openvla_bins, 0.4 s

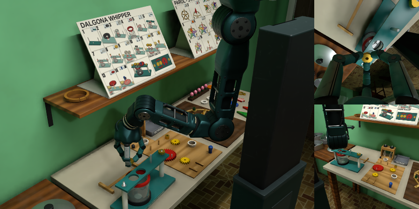R -99 198 1185, 0 89 45, 84 25 -48, 21, tips 0 -18 152, 17 10 151, -16 9 152. Base. Camera 1698, 0 -89 -45

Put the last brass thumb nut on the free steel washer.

123 142 108 128 87 106 10 128 128 128 128 128 128 128 128 128 128 128 128
